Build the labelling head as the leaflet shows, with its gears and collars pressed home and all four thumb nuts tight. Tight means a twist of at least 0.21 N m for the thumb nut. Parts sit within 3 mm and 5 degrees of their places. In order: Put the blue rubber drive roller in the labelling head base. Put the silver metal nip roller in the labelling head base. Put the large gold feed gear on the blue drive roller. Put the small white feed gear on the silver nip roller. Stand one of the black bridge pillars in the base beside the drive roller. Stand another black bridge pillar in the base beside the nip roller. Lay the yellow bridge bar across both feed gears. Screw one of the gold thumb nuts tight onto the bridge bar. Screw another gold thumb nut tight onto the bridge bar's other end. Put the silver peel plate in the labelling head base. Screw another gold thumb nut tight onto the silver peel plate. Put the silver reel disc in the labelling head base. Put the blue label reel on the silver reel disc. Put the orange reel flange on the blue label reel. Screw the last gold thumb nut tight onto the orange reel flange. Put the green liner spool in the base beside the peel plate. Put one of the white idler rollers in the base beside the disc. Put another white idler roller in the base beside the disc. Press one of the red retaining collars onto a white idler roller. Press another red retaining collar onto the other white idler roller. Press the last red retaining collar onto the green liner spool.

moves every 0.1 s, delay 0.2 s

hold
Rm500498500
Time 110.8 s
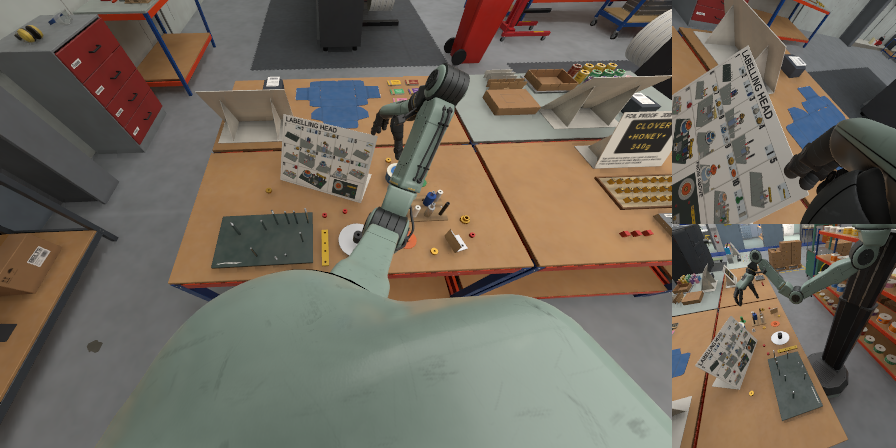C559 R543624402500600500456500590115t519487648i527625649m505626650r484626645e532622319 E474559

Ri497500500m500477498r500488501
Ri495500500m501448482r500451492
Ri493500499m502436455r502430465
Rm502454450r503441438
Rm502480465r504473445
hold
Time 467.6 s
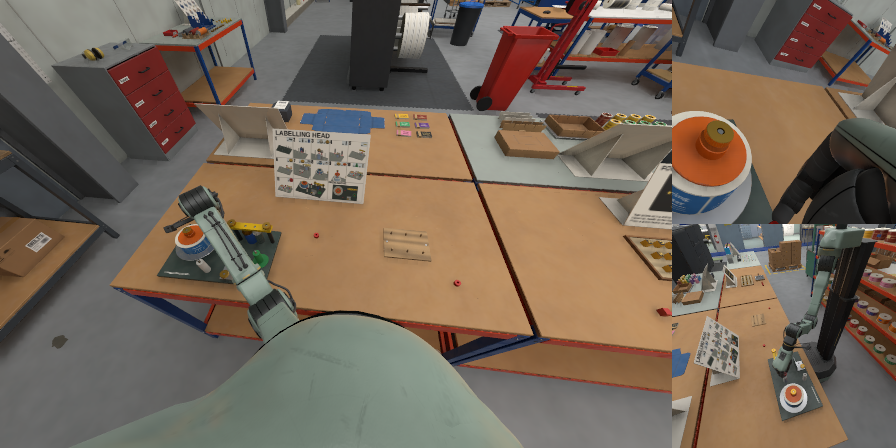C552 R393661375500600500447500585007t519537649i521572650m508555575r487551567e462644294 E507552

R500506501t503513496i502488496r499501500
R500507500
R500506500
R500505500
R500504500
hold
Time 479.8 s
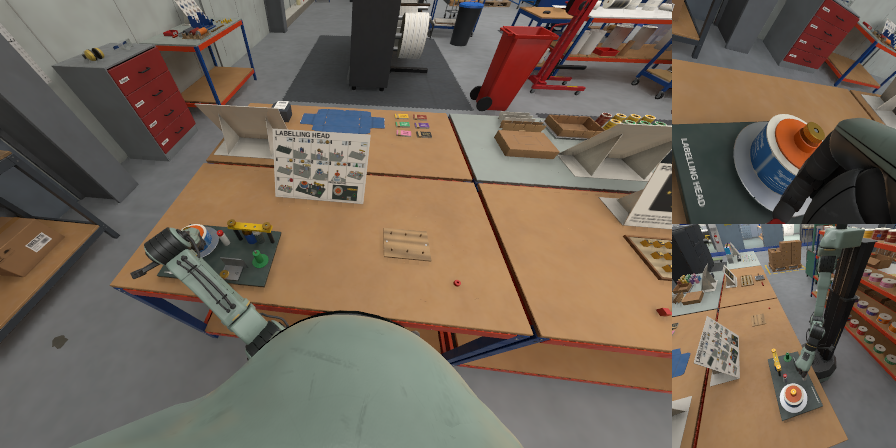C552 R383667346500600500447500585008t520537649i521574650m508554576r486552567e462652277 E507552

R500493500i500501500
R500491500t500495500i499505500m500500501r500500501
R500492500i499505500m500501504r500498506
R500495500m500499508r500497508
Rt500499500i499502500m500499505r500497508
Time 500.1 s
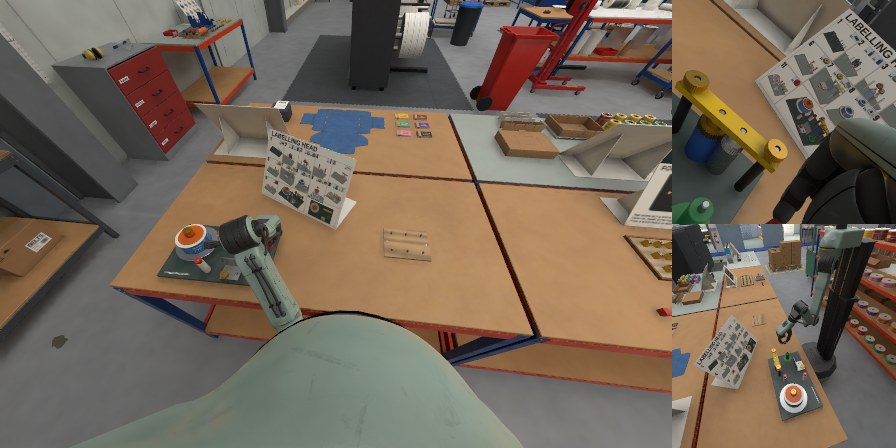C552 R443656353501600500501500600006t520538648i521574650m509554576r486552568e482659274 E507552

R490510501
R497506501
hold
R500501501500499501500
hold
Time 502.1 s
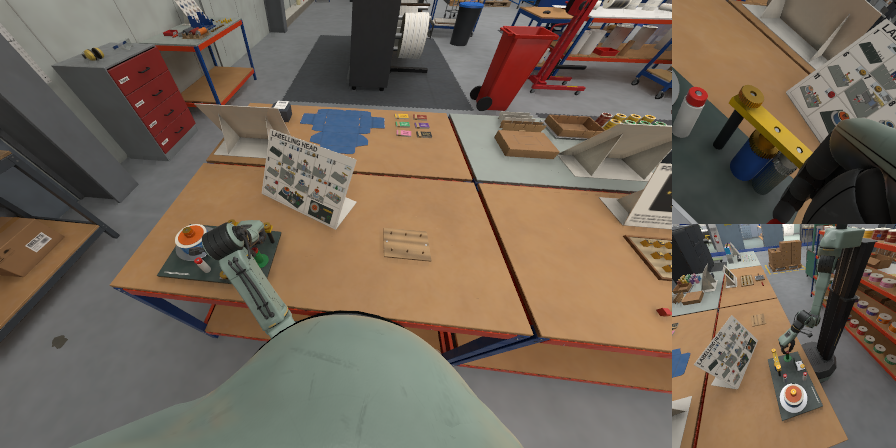C552 R430665355500600500496500600006t520538648i521574650m509554576r486552568e480659272 E507552

R500504500
R500504500
R500503500
hold
R500502500
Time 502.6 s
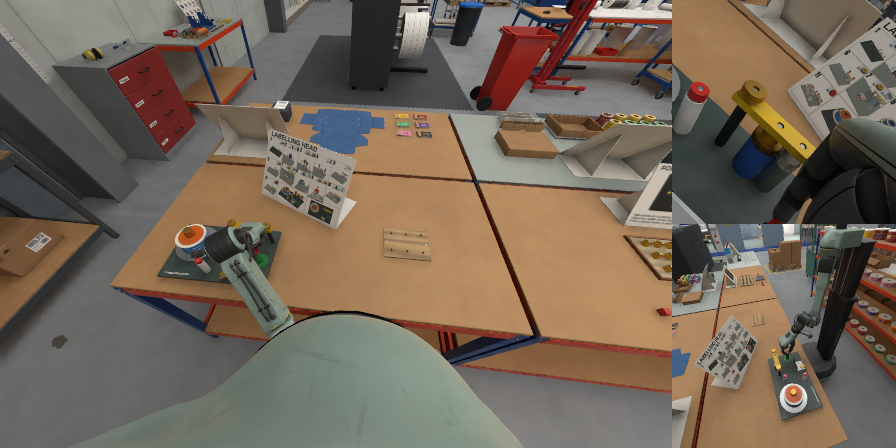C552 R430667355500600501496499600006t520538648i521574650m509554576r486552568e481660271 E507552

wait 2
Rt501506499i501494499
R500501500t500499500i500499500
Ri500501500
R500499500t500499500
R500494500i500501500
R500486500t500501500i500499500
R500476500t500497500i499502500
R500470500t500493500i499507500m500500502r500498505
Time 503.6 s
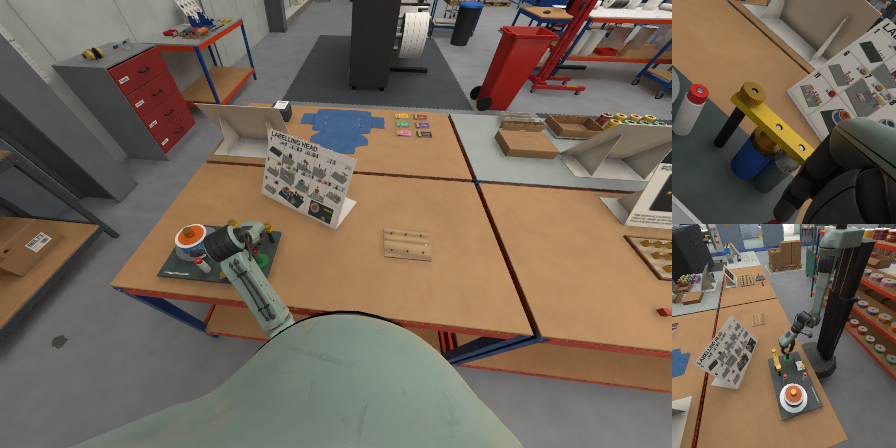C552 R431665354500600501496499600009t519537649i521576650m509554576r486552568e481660271 E507552

R500474500t500489500i499511500m500499508r500499506
R500484500t500488500i499512500m500499506r500499506
R500492500t500489500i499511500m499500507r500499506
R500496500m499500507r500498505
Rr500498504
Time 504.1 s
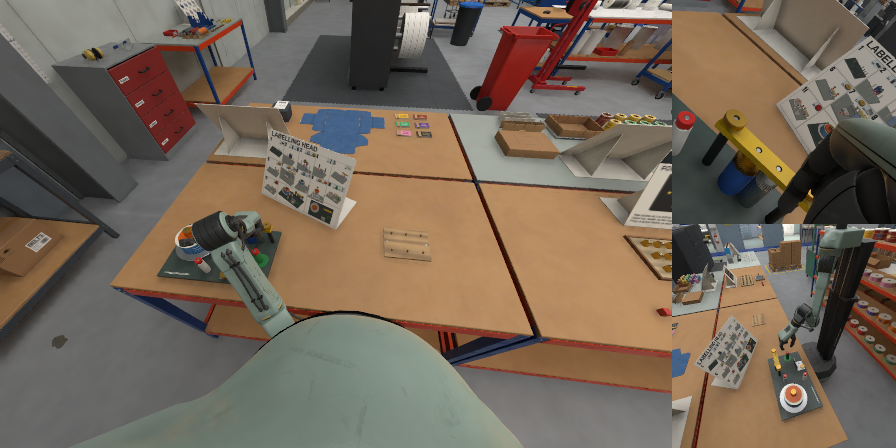C552 R431653354500600501496499600026t519525649i520588650m509553582r486551574e476657277 E507552

hold
Rr500500501
Rm500500501r500500501
R501500500
R507498501501500500500
R515495502502500500500
R528492503503500500500
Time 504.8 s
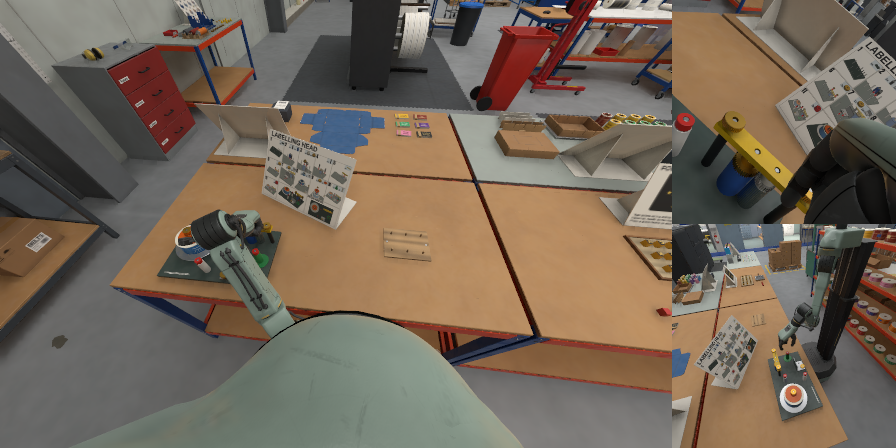C552 R431652355500600501496499600034t519519649i519593650m508553589r486548580e475656278 E507552

R540488504505500500500
R551485505508501500500
R556483506510501500500
R553484506509500500500
R544487505506500500500
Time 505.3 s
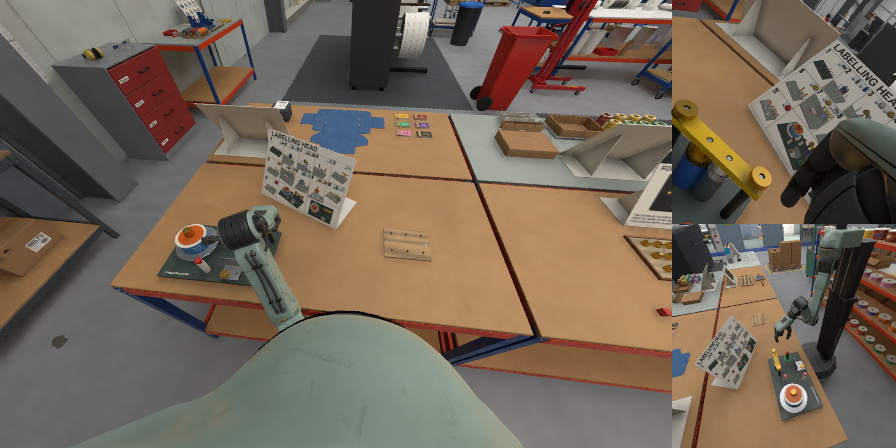C552 R449647357500600510497490599034t519519649i519593650m508552589r486548580e484659275 E507552

R531492503504500500500
R518495503
R508497501
hold
R500500500
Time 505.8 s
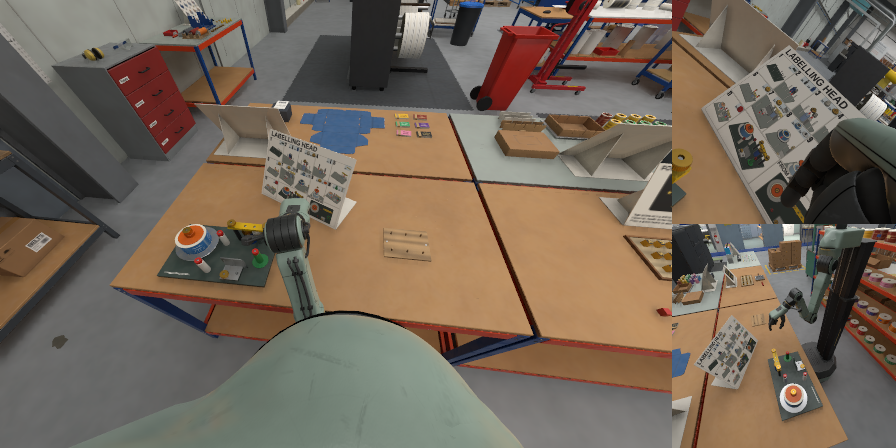C552 R470641360498598521496479598034t519519649i519593650m508552589r486548580e493661272 E507552

hold
hold
hold
hold
hold
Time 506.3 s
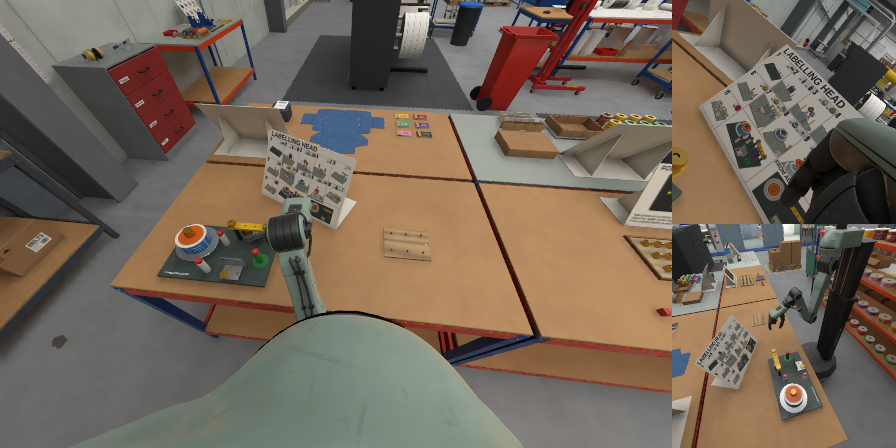C552 R470640360499598521497479598034t519519649i519593650m508553589r486548580e493661273 E507552

hold
hold
hold
hold
hold
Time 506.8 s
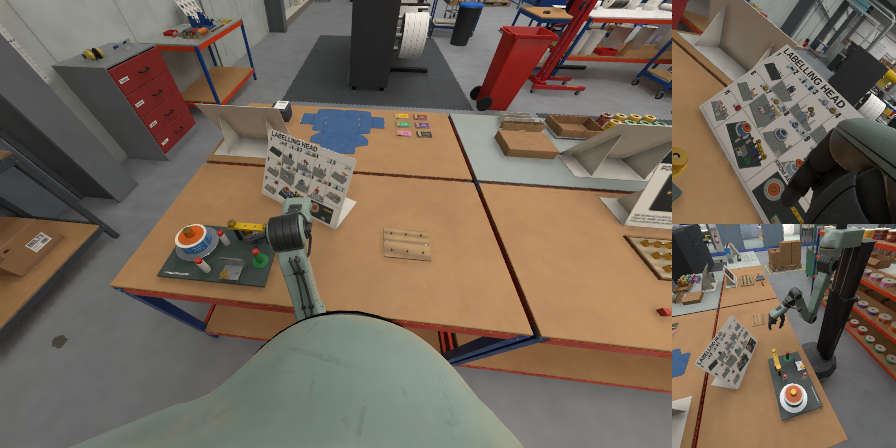C552 R470640360499598521497479598034t519519649i519593650m508552589r486548580e493661273 E507552

done
